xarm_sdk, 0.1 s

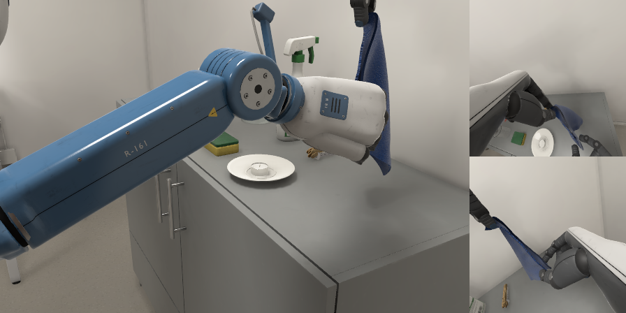R 638 -427 185, 61 60 -51, 70 -71 0, 5, tips 22 48 176, 30 88 178, 2 61 104, -17 57 94, -31 55 85. L 701 -370 354, 7 -12 -99, -87 -50 0, 0, tips 22 -55 178, 24 -76 179, 9 -64 89, -14 -60 79, -31 -60 72. Camera 133 -970 412, 44 82 -37, 88 -47 0
right.set_servo_cartesian([638.3, -427.1, 184.8, 179.6, -59.3, 45.0])
right.set_gripper_position(33)
right.move_thumb(21.8, 47.9, 176.4)
right.move_index(29.5, 87.7, 178.0)
right.move_middle(1.9, 61.2, 104.2)
right.move_ring(-16.6, 56.9, 94.2)
right.move_little(-31.1, 55.2, 84.8)
left.set_servo_cartesian([700.9, -370.3, 354.2, 179.8, -7.9, -60.2])
left.set_gripper_position(0)
left.move_thumb(21.5, -55.3, 177.8)
left.move_index(24.0, -75.8, 179.2)
left.move_middle(9.0, -63.8, 88.7)
left.move_ring(-14.1, -60.5, 79.4)
left.move_little(-31.1, -59.6, 72.0)

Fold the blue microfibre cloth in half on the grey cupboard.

right.set_servo_cartesian([638.4, -427.1, 184.7, 179.6, -59.3, 45.0])
right.set_gripper_position(36)
right.move_thumb(21.7, 48.3, 176.4)
right.move_index(29.7, 87.6, 177.6)
right.move_middle(0.7, 61.7, 105.4)
right.move_ring(-16.6, 57.1, 94.0)
right.move_little(-30.1, 55.2, 84.9)
left.set_servo_cartesian([700.9, -370.2, 354.2, 179.9, -7.9, -60.2])
left.move_thumb(22.3, -74.2, 171.7)
left.move_index(26.1, -58.3, 173.4)
left.move_middle(9.0, -63.6, 89.1)
left.move_ring(-14.2, -60.1, 79.7)
left.move_little(-30.4, -59.2, 72.4)
